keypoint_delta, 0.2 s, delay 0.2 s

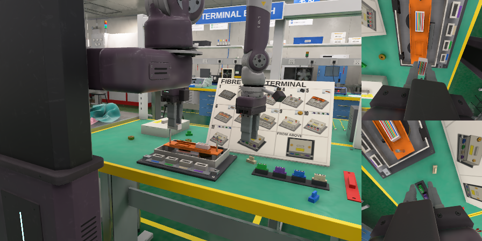R 213 203 743, 0 100 1, 68 -1 73, 32. L -17 186 844, -1 100 0, -58 -1 -82, 21. Base. Camera 308, 0 21 98, 100 -2 0

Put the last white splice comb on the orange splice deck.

R560515471493500508510500488 L523530497518501513489501483 B500500500
